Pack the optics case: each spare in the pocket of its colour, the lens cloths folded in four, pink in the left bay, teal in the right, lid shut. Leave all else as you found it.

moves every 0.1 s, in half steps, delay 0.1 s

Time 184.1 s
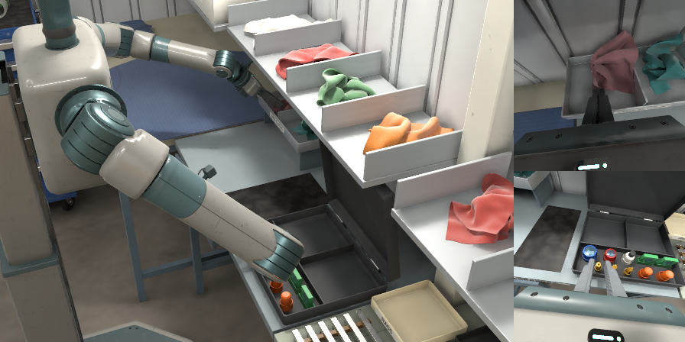C535 R488774574566571525535500406025e504726498 L515769729567571524535499406003e388699713

L468456486
L462448483
L459444482
L457442480
L453440477500500502500
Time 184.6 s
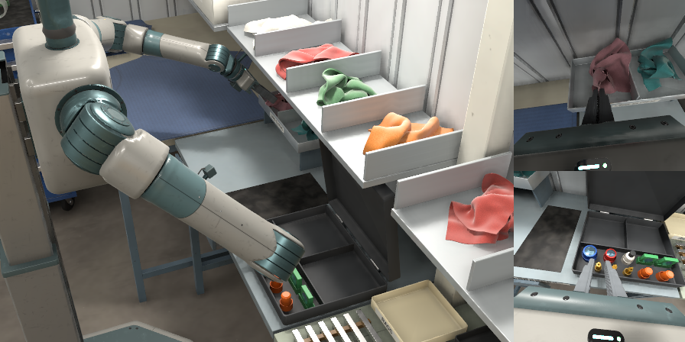C535 R488774574566571525535500406025e504726498 L509761727567570524535500406003e380693715

L449438470499500504500
L445438466
L442438461499500506500
L440438459497500506500e461442511
L439438456497502508500
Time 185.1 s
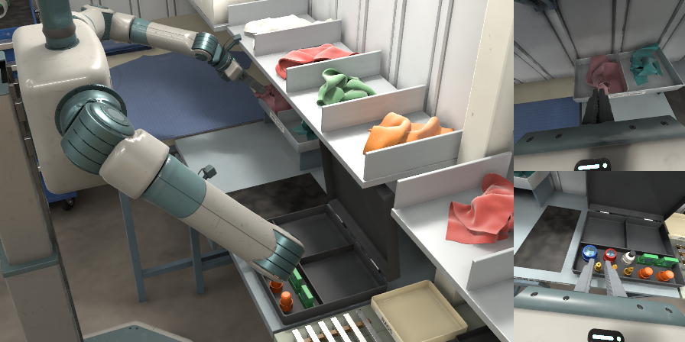C535 R488774574566571525535500406025e504726498 L499750721565572524535500406003e372684718

L437438454497502508500
L440440452496502509500
L440442450496500509500
L445444443496500513500
L449450436495500515500
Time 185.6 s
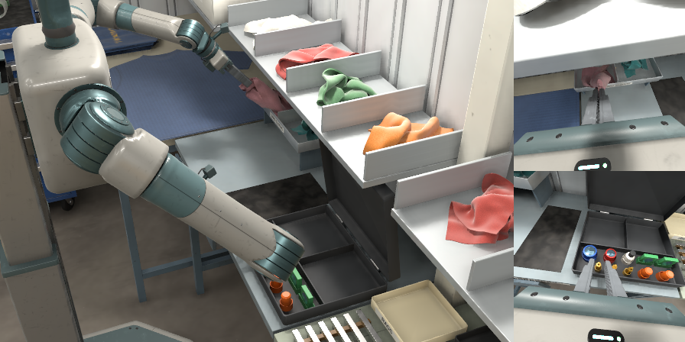C535 R488774574566571525535500406025e504726498 L488738713561576522535500406003e365673719

L452456426492500519500
L458462419492500523500
L461466414491500525500
L463468412491500527500
L464468410491500527500
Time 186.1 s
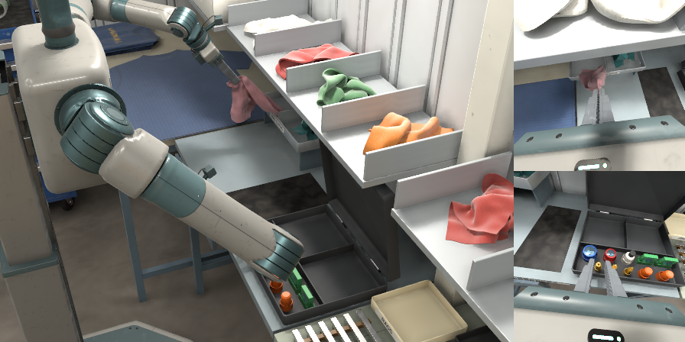C535 R488774574566571525535500406025e504726498 L479731699551584519535500406003e368672720

L465470412489500526500
L470474421491502525500
L475480436492502519500
L483486458496500513500
hold
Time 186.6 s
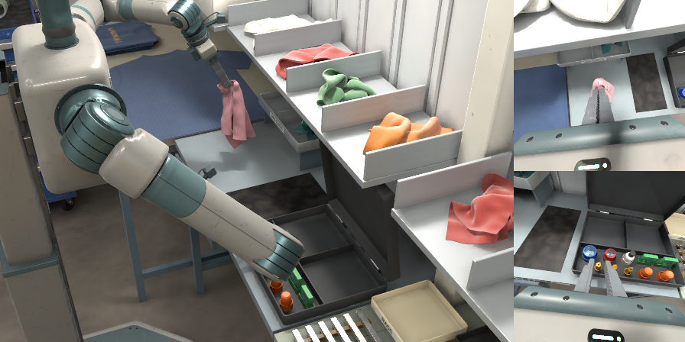C535 R488774574566571525535500406025e504726498 L474726685538592514535500406003e377675720

hold
hold
hold
hold
hold
